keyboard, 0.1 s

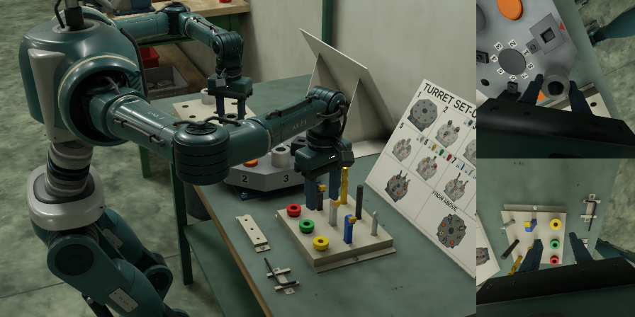R 145 646 1015, 0 100 0, -83 0 -56, 50. L -45 655 1437, 0 100 0, -90 0 44, 48. Base. Camera 798, -2 47 88, 100 4 0

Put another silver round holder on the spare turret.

L> f9 x10
